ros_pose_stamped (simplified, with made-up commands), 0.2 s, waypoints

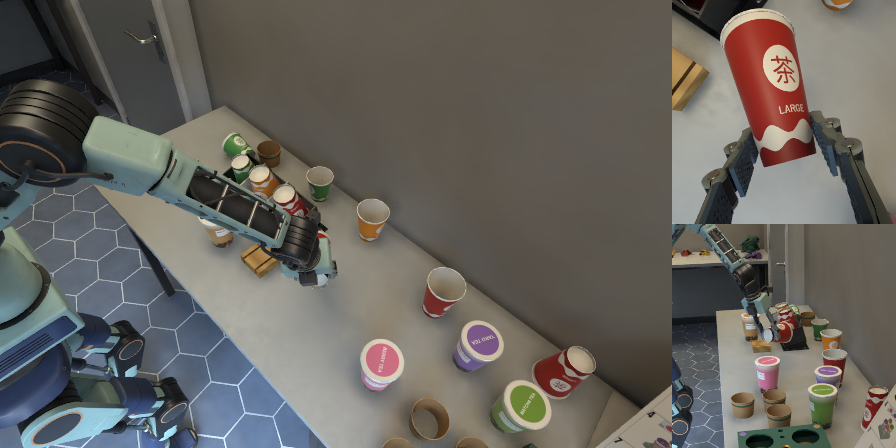R 522 -331 139, 34 14 -93, 73 -67 17, 57. Base. Camera 175 -659 915, 49 40 -78, 69 -72 6
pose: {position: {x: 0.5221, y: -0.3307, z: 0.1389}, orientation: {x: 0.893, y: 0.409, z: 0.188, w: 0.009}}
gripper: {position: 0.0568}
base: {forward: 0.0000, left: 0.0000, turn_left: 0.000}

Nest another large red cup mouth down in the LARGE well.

pose: {position: {x: 0.5289, y: -0.2985, z: 0.1773}, orientation: {x: 0.891, y: 0.431, z: 0.127, w: 0.063}}
gripper: {position: 0.0559}
base: {forward: -0.0001, left: 0.0001, turn_left: 0.000}
